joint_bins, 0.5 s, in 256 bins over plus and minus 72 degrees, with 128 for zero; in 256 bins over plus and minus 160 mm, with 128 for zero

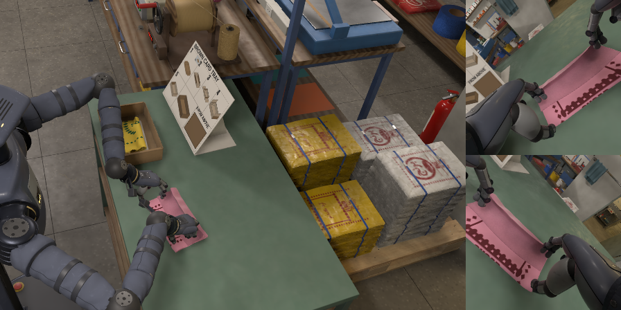R joints 80 51 -94 112 50 -53 52, 546 -146 892, 3 3 -100, 92 39 4, 55, tips 15 14 124, 24 85 125, 6 83 126, -10 40 66, -21 39 59. L joints 95 22 -114 118 44 -81 115, 488 41 891, 6 -1 -100, -99 -12 -6, 53, tips 15 -15 124, 24 -82 125, 6 -84 126, -9 -40 66, -21 -39 59. Torso joints 674. Base. Camera 245 -1033 2270, 31 62 -72, 93 -34 11

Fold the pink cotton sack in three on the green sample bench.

128 129 128 130 127 127 129 122 128 133 128 128 125 128 128 125 128 128 128 128 128 128 128 128 128 128 129 128 127 129 127 128 130 128 128 131 128 128 131 128 128 127 128 128 128 128 128 128 128 128
